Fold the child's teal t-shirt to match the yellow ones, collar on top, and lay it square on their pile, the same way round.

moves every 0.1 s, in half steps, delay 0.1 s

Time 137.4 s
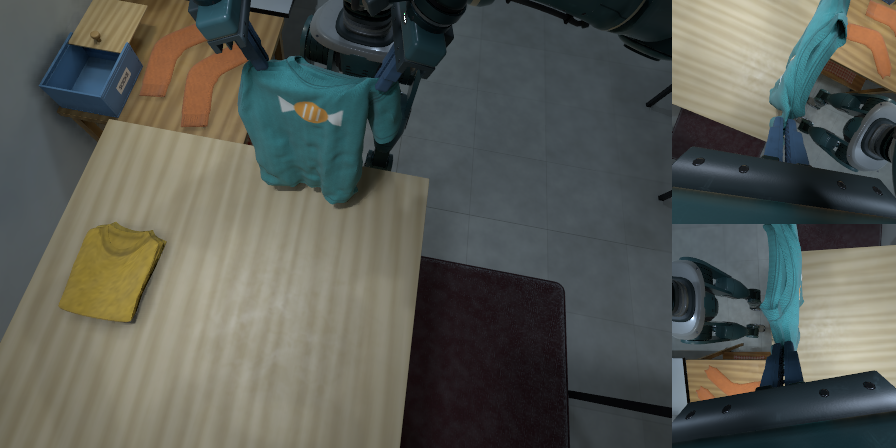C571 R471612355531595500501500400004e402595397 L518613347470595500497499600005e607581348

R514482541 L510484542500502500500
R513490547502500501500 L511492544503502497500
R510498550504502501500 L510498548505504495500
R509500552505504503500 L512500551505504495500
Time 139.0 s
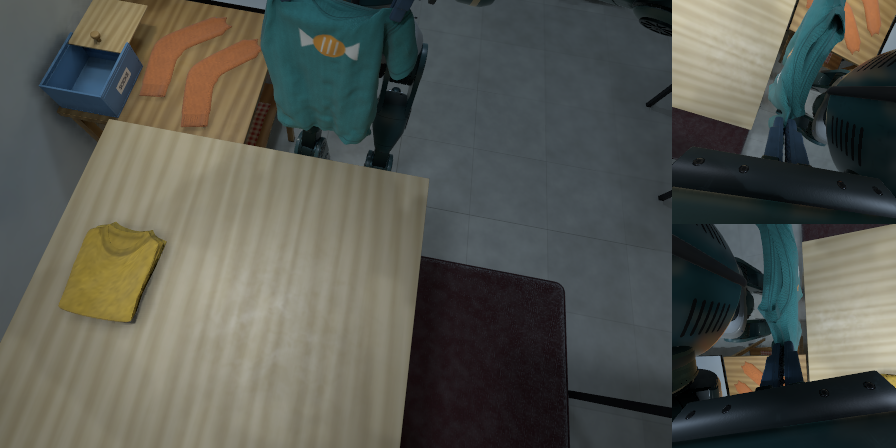C571 R479610390527596508495509401004e399589404 L525612381477597511504490599005e607574351

L500500500
hold
hold
hold
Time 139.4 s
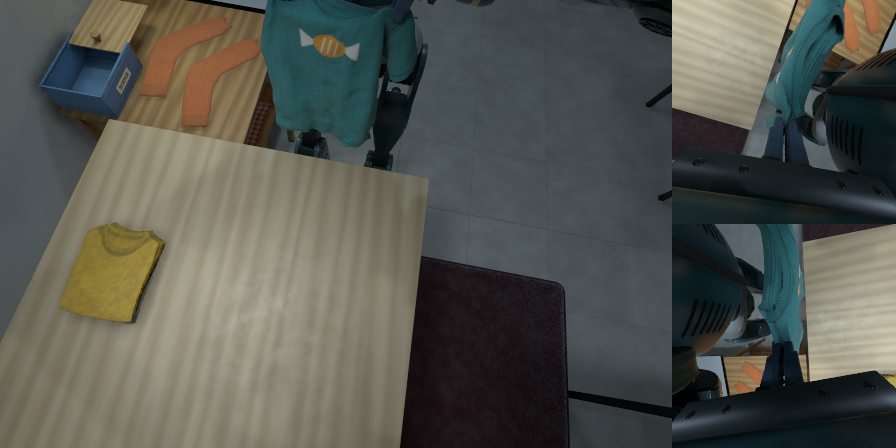C571 R479610390527596508495509401004e399589403 L525612381477597511504490599005e607574351

hold
hold
hold
hold
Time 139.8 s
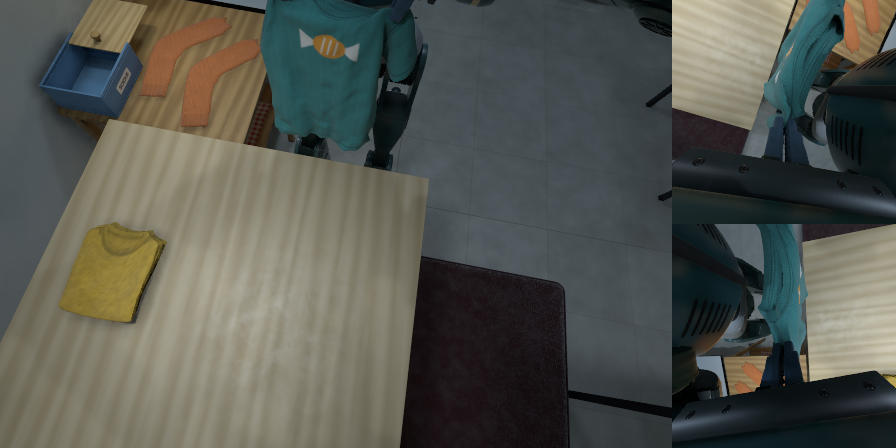C571 R479610390527596508495509401004e399589403 L525612381477597511504490599005e607574351

hold
hold
hold
hold
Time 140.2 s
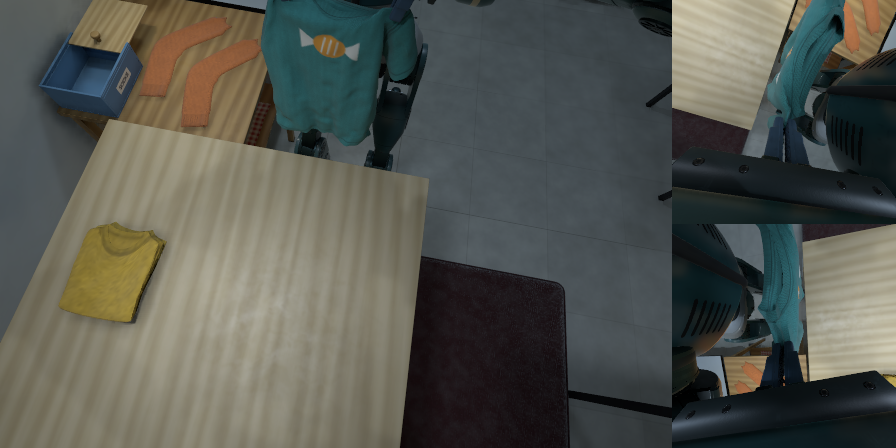C571 R479610390527596508495509401004e399589403 L525612381477597511504490599005e607574351

hold
hold
hold
hold
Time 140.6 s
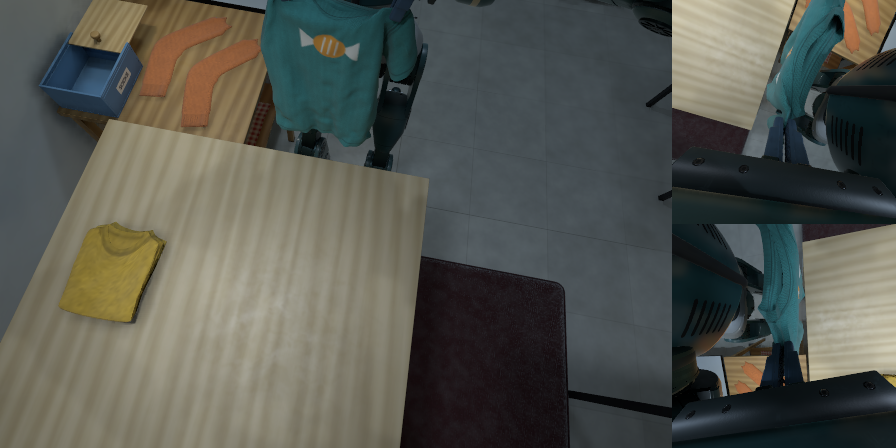C571 R479610390527596508495509401004e399589403 L525612381477597511504490599005e607574351

hold
hold
hold
hold
hold
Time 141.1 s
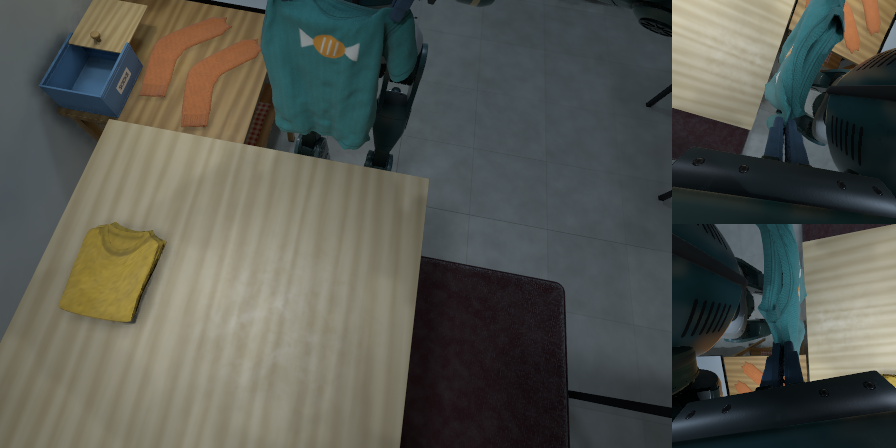C571 R479610390527596508495509401004e399589403 L525612381477597511504490599005e607574351

R498506499 L502506501
R498516499e499516502 L502516501e501514502
R500528500e500528500 L500528500e501526502
R500538500e500538500 L501538498e499538502
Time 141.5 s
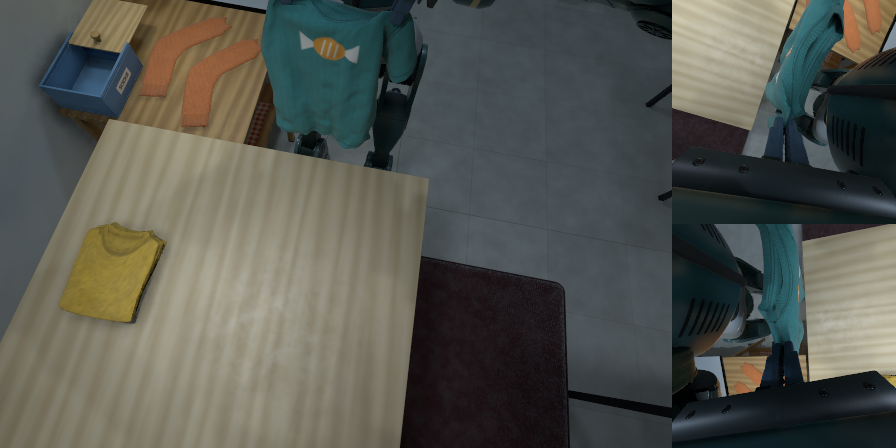C571 R479613390527596508495509401004e398590404 L525614382477597511504490599005e607575351

R500546500e500542500 L500546500e500542500
R500552500e498548501 L500552500e501546498
R500548500e500546500 L500548500e501544498
R498542501e500542500 L501542498e500542500
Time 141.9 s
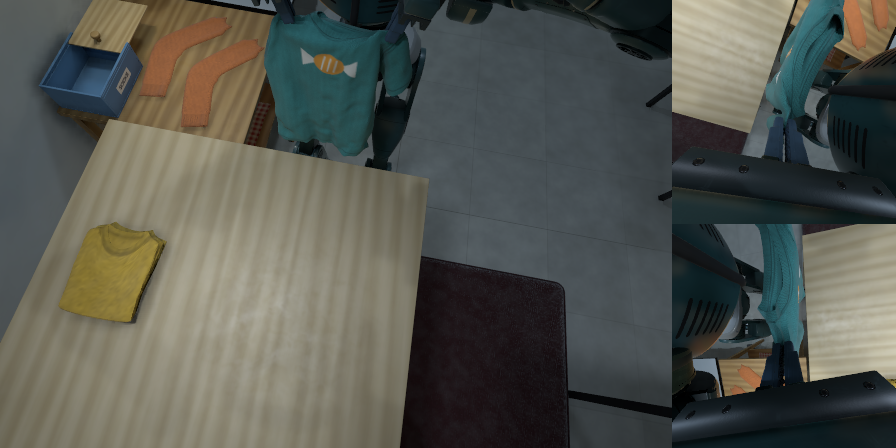C571 R479623390527596508495509401004e398599404 L525624382477597511504490599005e607584351

R499540502e500542500 L500540500e500542500
R500542500e500542500 L500542500e500542500
R500540500e500540500 L500540500e500542500
R500542500e500542500 L502542501e500542500
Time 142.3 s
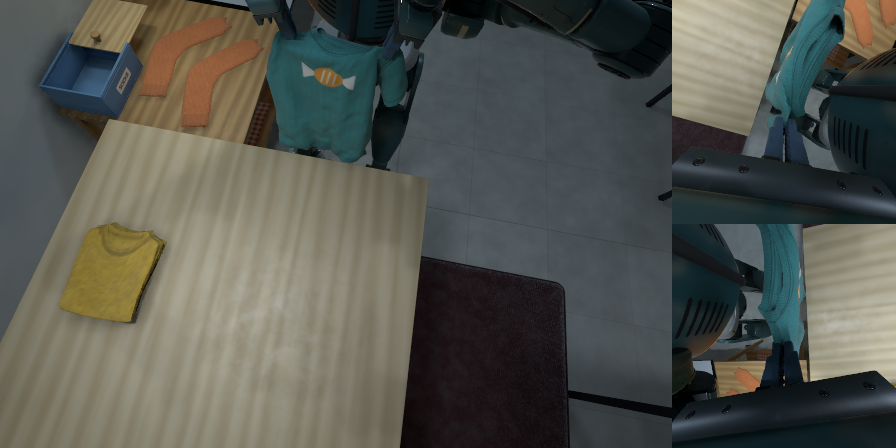C571 R479631390527596508495509401004e398608404 L525633381477597511504490599005e607593351

R500540500e500540500 L502540501e500540500
R498538499e500538500 L500538500e500538500
R498540499e500540500 L500540500e500540500
R500540500e500540500 L500538500e500540500
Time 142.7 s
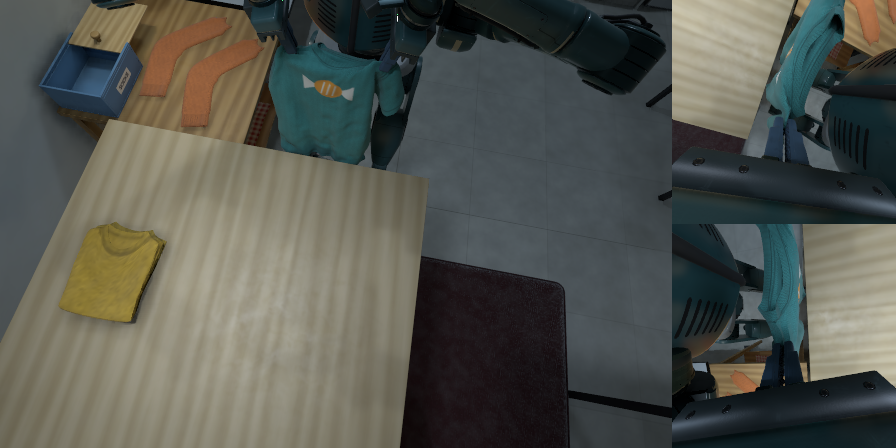C571 R479640390527596508495509401004e398616404 L525642382477597511504490599005e607601351

R500540500e500540500 L500540500e500540500
R500540500e500540500 L500540500e500540500
R500540500e500540500 L500540500e500540500
R500540500e500540500 L500540500e500540500
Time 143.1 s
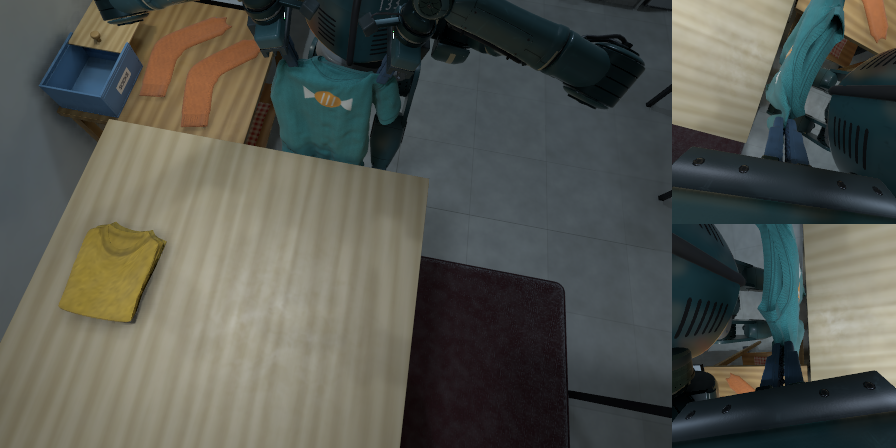C571 R479649390527596508495509401004e398625404 L525650382477597511504490599005e607610351

R500540500e500540500 L502540501e500540500
R498540499e500540500 L502540501e500540500
R498538501e500538500 L501538498e500538500
R499532502e500534500 L501532498e499536502
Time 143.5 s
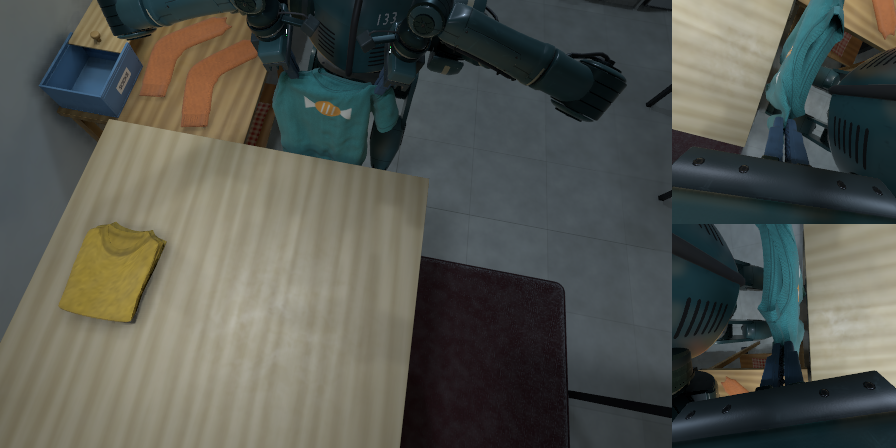C571 R479657390527596508495509401004e398634404 L525659382477597511504490599005e607618351

R500524500e502530499 L500524500e499532504
R500514500 L500514500
R500504500
hold
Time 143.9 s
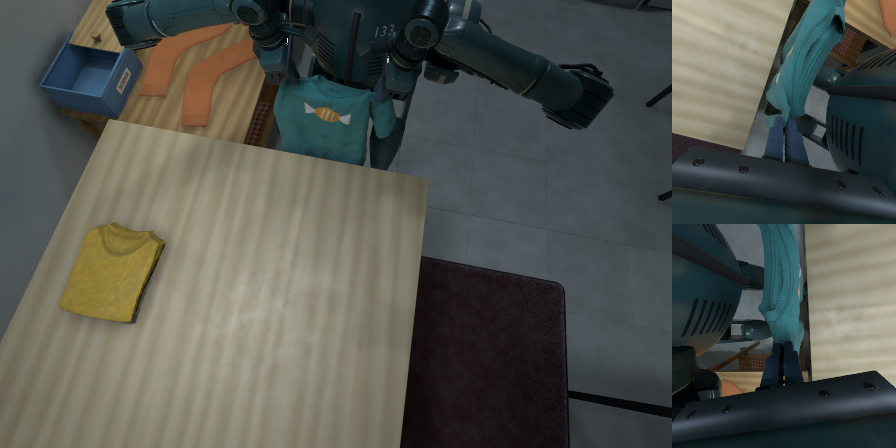C571 R479661390527596508495509401004e398640404 L525663381477597511504490599005e607625351

hold
hold
L502500501
hold
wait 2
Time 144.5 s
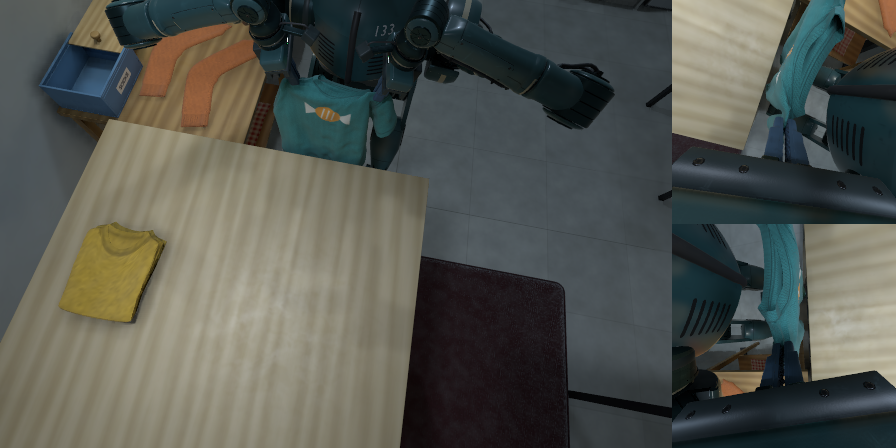C571 R479661390527596508495509401004e398640404 L525663381477597511504490599005e607624351

hold
R499502498 L501502498
R499506496 L499506496
R496510491 L498512491502500501500
R495516488 L497516489
R494522482502502499500 L496520482502500501500
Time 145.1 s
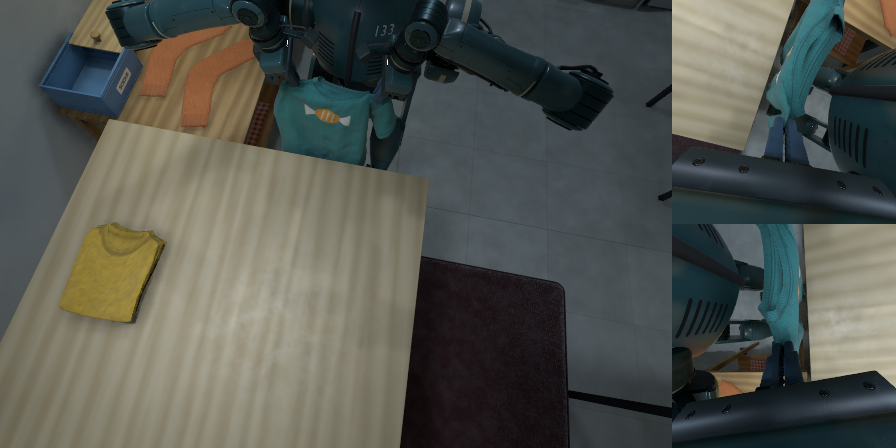C571 R479662389527596508495509401004e398640403 L525664381477597512504489599005e607625351

R493526478 L495526478502500501500
R491532473503500497500 L493532471504498501500
R490536468 L492536469
R489540462503500497500 L491540464503500503500
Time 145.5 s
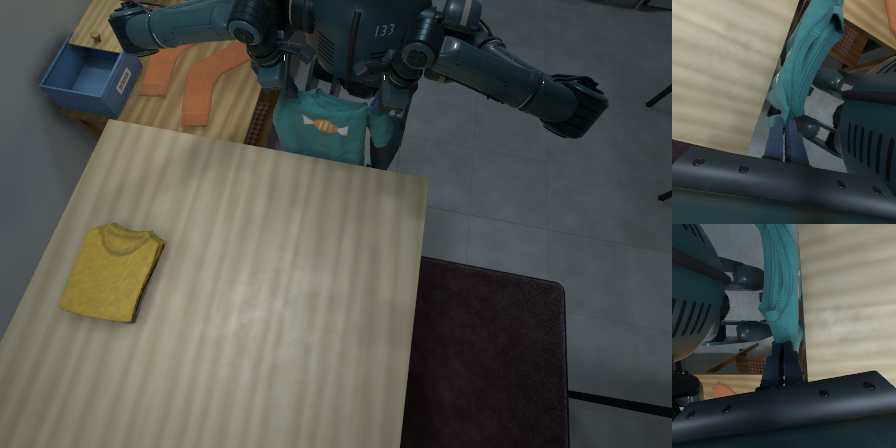C571 R477668384529595509495511401004e397645404 L523670376476596513504487599005e608630350

R488542458503502497500 L492542459503500503500
R489544456504502499500 L493546455506500502500
R489544454504500499500 L491546454506500500500
R492544452506500500500 L491546454507500498500
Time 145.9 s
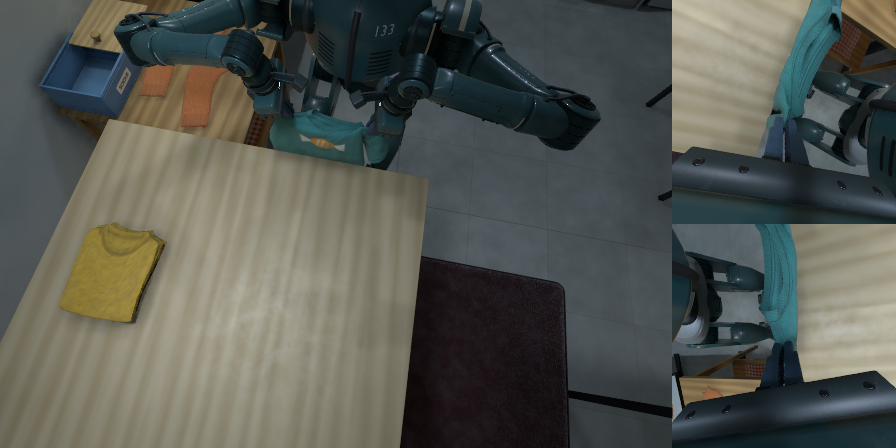C571 R475677376531594512495514401004e397651403 L522678368475595517504484599005e609637348

R490544452506500500500 L489542454505500497500
R490544452506500500500 L490542452505500497500
R488542451506502500500 L490542450506500500500
R488538451506502500500 L490540450506498500500e491518494
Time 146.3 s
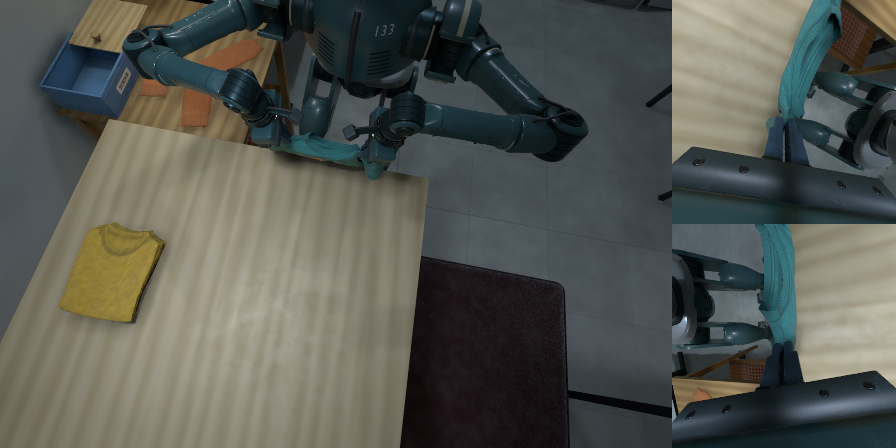C571 R473686365532593516495519402004e399657400 L519688358476595521504479598005e608643346

R488536451506500500500 L490536450506498500500
R488534449 L491532448502500499500
R488532445 L491530446
R488528443500500500500 L490528444
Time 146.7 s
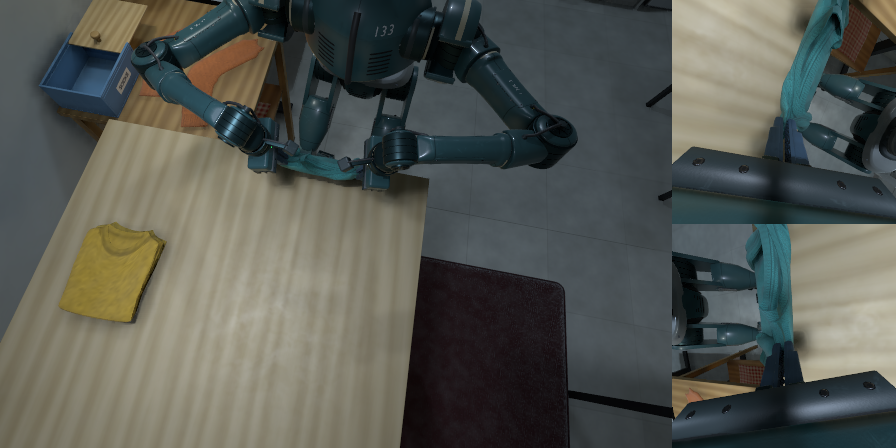C571 R471694355532592520495523403004e403661396 L517696347477594525503475597005e605648344

R488526443 L490526444500500500500
R489526441e523500477 L490526442
R487526441 L489526439
R487522439 L487524441
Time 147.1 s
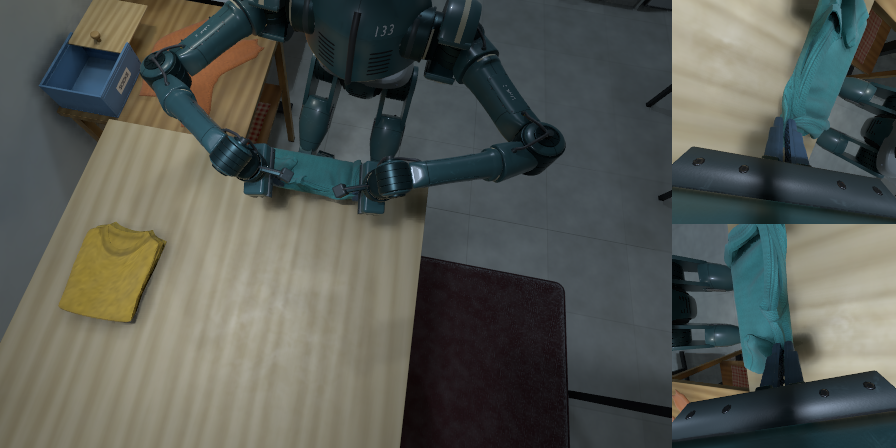C571 R469700343533592521495524403004e407663391 L515701335477594526504474597005e601651342

R487522439 L489522441
R489518439496500501500 L489518439496500501500
R487516441494500500500 L489516439493500502500
R487516439489502501500 L487516439489498503500
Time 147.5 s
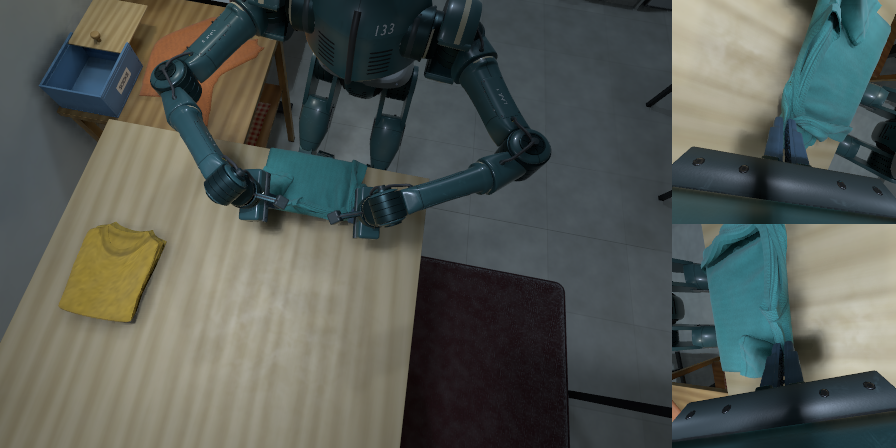C571 R466704330533592520495523403004e414663385 L513706323477594525504475597005e595653340

R487516439487502501500 L487516439486498505500
R486516436485500500500 L489516439486500505500
R486514436485500500500 L490514437486500505500
R488514437485502502500 L488514437486500507500
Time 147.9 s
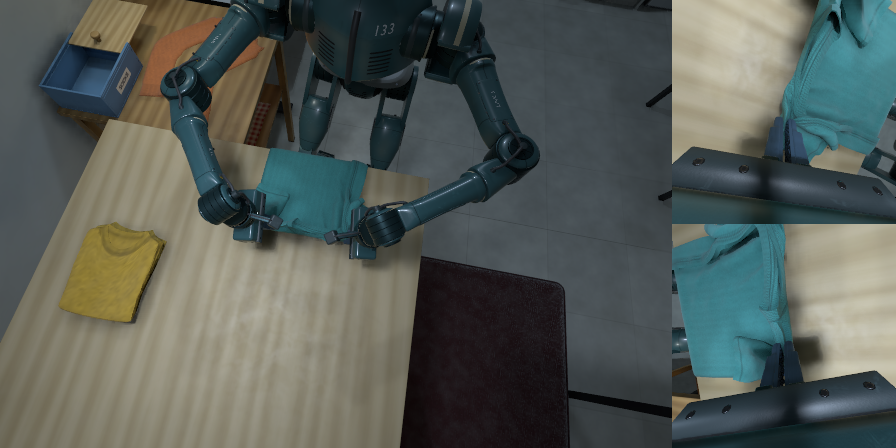C571 R464708317533594513495515401004e420663381 L510710310474595518504483598005e590655338

R487512439483502502500 L488512437484500506500
R485512438483500502500 L490512437484498506500
R485510438484500500500 L489510439484498506500
R488510443484500500500 L490508444484500506500
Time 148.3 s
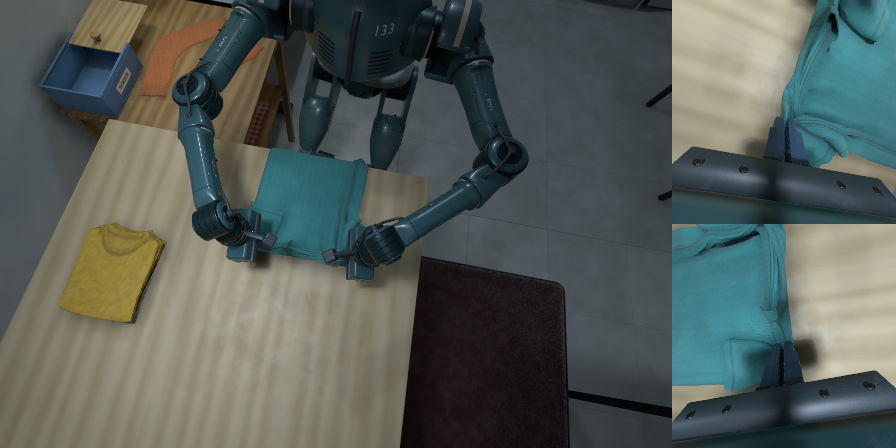C571 R461710304533595503495505400004e428662376 L508712297470595508504493600005e585657338

R488508449483500502500 L490506450484500506500
R489504454485500502500 L493506455484500504500
R492502461487502501500 L494506461487500503500
R494502467490502499500 L494502467491500504500
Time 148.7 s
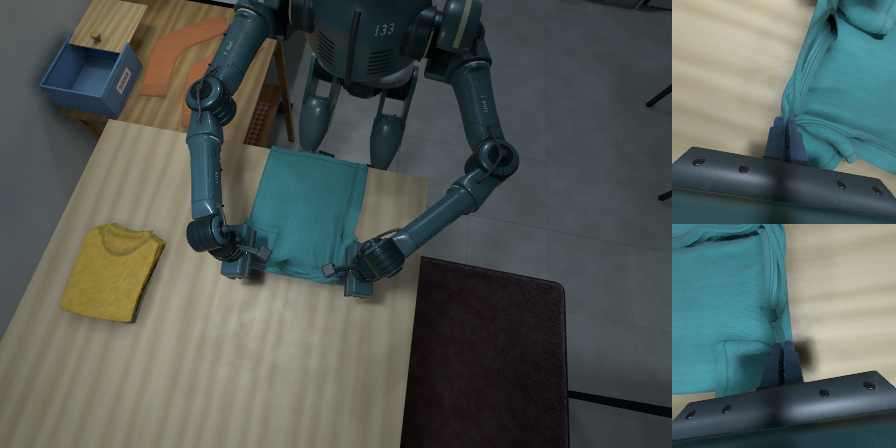C571 R459712293533594492495494400004e436661373 L506714286466594497504504600005e582658337

R494504476492500500500 L496500476493500504500
R496502482 L498500485
R497500489498500501500 L499502489496500501500
R499500496
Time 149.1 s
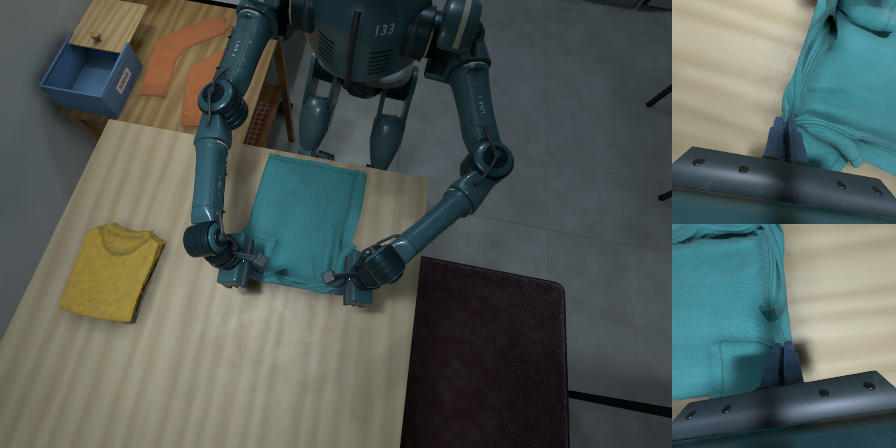C571 R458712288533593487495488401004e444660370 L505714280463593493504510599005e579659337

hold
hold
hold
hold
hold
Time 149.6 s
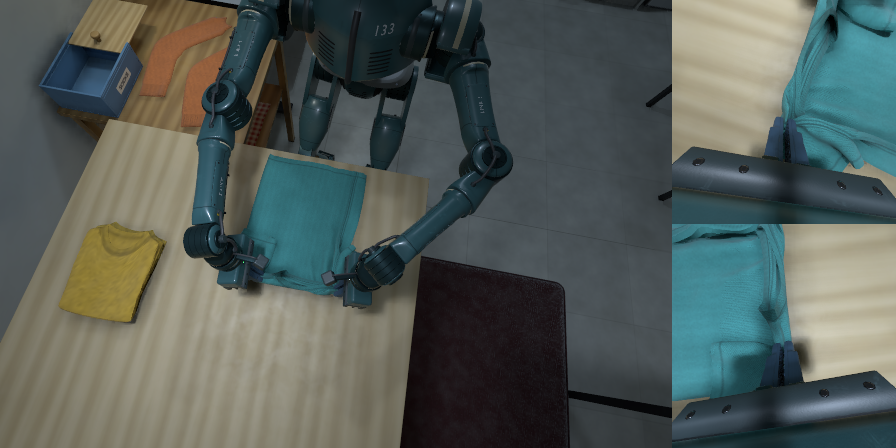C571 R458713287533594487495488401004e444660370 L505715280463593492504511599005e579659337

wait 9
R500502500 L501502498
R500504500 L501504498
R498510499 L499508496
R498512499 L500510494
R500510500 L500508494
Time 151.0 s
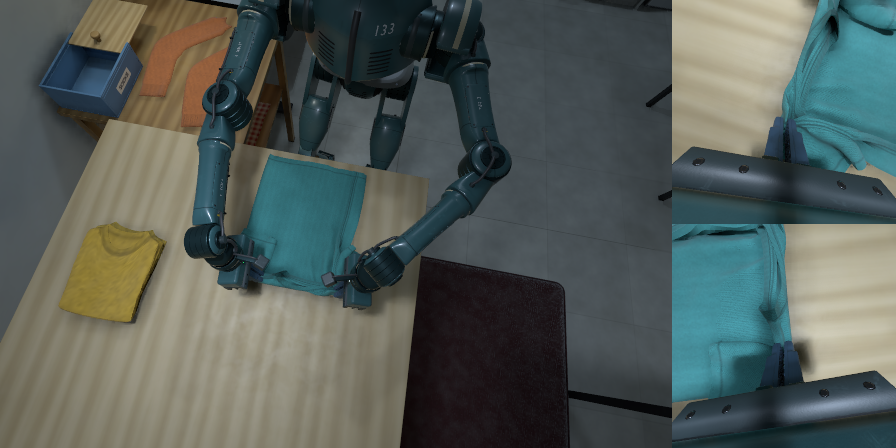C571 R458714288533594487495488401004e444660370 L505716279463593492504511599005e579659337

R500506500 L499506496
R498504499
hold
hold
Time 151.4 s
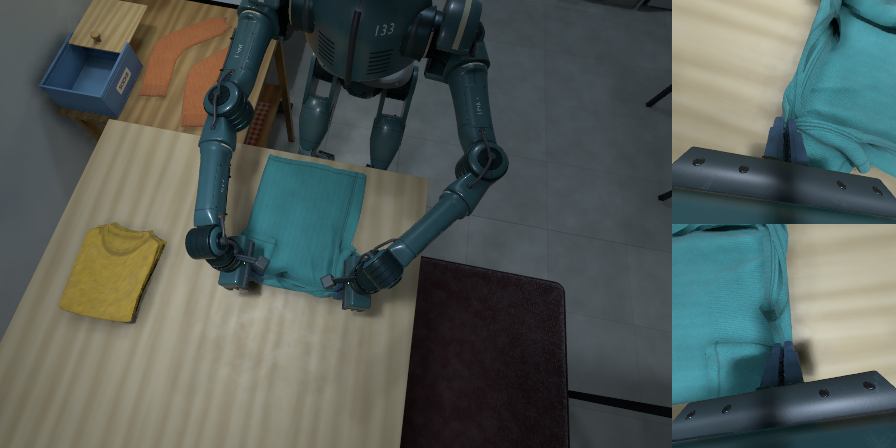C571 R458715287533594487495488401004e445661370 L504717278463593492504511599005e578660337

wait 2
R500496500500500500532 L500496500500498500531
R500494500 L501494498
R498490499 L502490499
R500488500 L500490500
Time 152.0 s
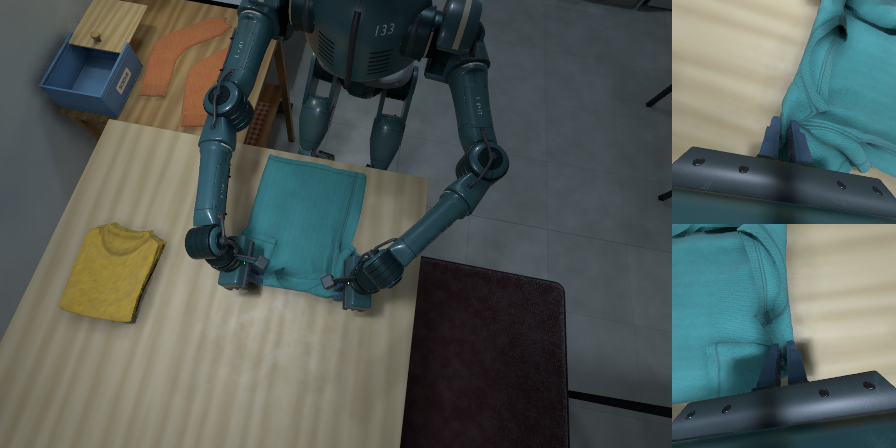C571 R458715288533594487495488401014e444661370 L505716278463593491503511599017e578660337

R500488500 L502488501
R498488501 L502486501
R495480503 L506478502
R495470505 L509470504
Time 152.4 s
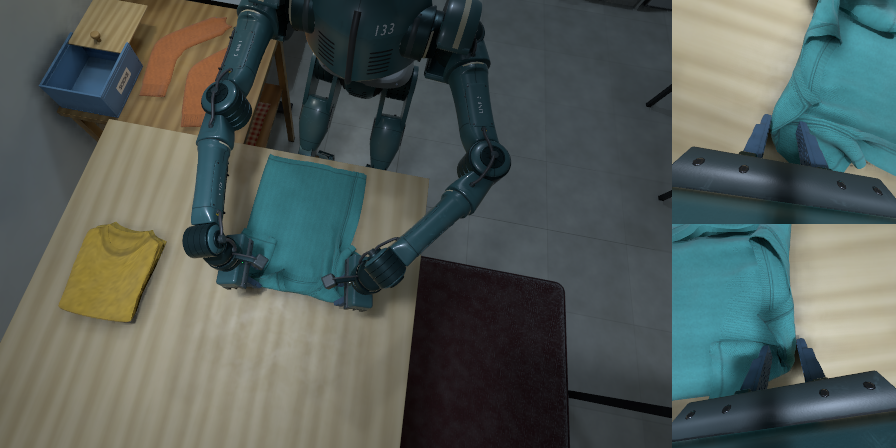C571 R457712288533594487495488401036e443660370 L505714278463593491503511599036e578659337

R493464511 L512464509
R492462514 L515462512
R491464520502500501500 L516464519503502497500
R493470527506500502500 L519470523505500495500
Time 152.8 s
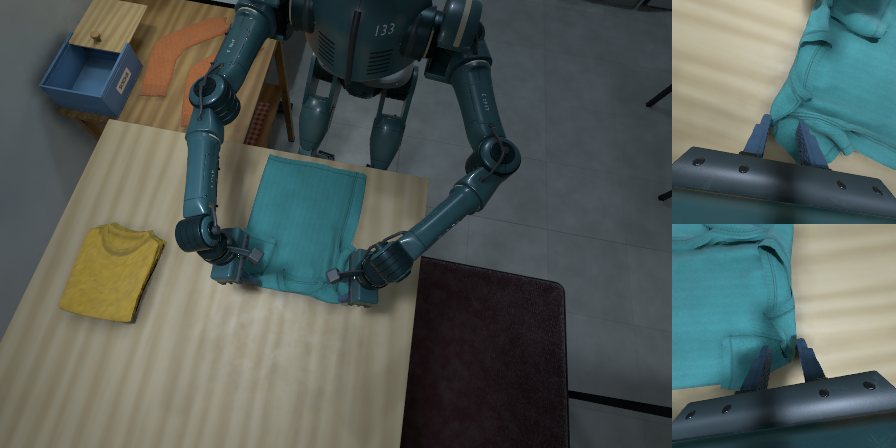C571 R456705289533594486495487401036e436658372 L507707280463593491504511599036e582655337

R495476534508500500500 L519474530507500496500
R498478541508500500500 L522476535507500498500e531480506
R499478549506500500500 L521480545507500498500
R500480556506500500500 L524482550507500496500
